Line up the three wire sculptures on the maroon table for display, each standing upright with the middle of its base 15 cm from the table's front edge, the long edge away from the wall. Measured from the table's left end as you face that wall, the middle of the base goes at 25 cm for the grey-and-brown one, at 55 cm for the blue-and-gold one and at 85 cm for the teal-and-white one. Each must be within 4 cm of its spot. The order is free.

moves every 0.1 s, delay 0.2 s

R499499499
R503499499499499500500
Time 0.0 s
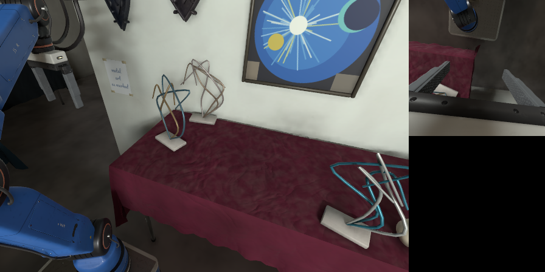C536 R379581410500600500407500537128

R509499498498498499500
R518499496497497499500
R526499494496496499500
R530501494496495498500
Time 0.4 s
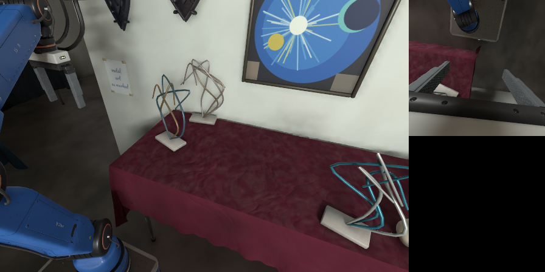C536 R382581410500600498407501536128

R521501496497496498500
R509500498
hold
hold
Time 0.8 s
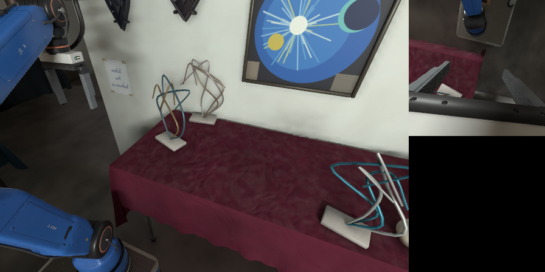C536 R391581408501600494405503530128

hold
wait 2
R498498499
R498498499501500500500
R498498499
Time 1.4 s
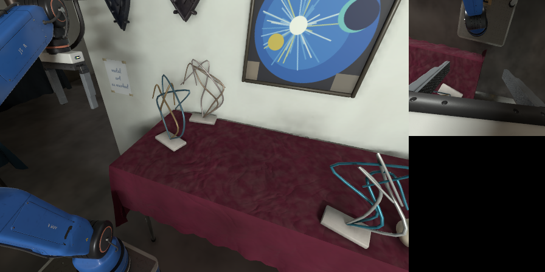C536 R392581408502600494405504530128

hold
hold
R500498499
R506498501500499498500
R513499503500498497500
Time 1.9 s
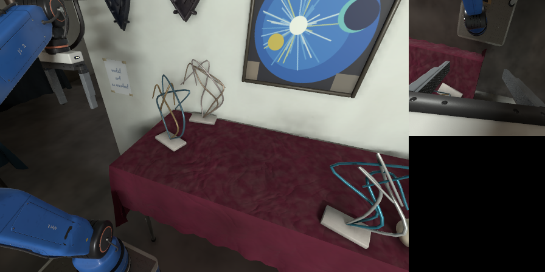C536 R391581408502600494405503530128

R522500506500496495500
R531500507501495493500
R539501507501494492500
R544502505501493491500
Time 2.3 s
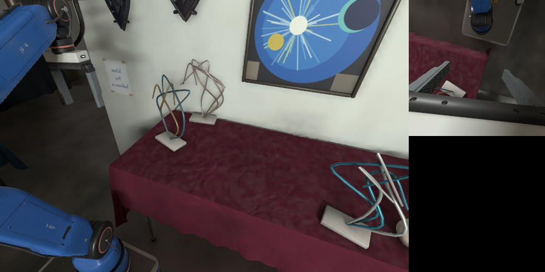C536 R398581410506600495404508527128

R547503503499493490500
R548501500498493489500
R550500498498493489500
R551499496497493490500
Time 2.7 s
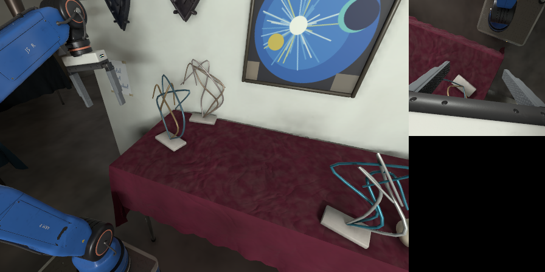C536 R416583412518598496403518518128

R551500495496493490500
R550500495495492490500
R549500494494492490500
R549501494494493491500
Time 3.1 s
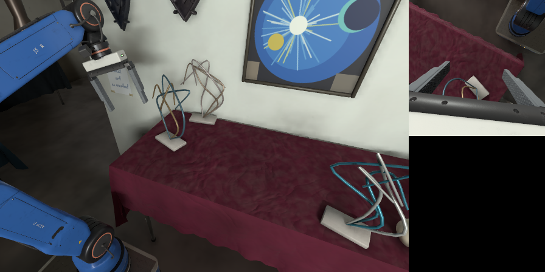C536 R437584411530595494405530507128

R549500492493493492500
R549498491492493492500
R549498490492493492500
R548499489492493492500
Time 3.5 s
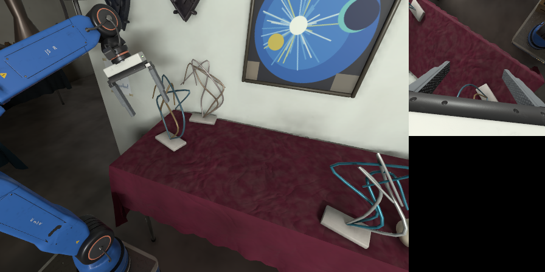C536 R457584409540591489408540494128

R548499488491494493500
R548498489490494494500
R548498489490494494500
R548497489490493494500
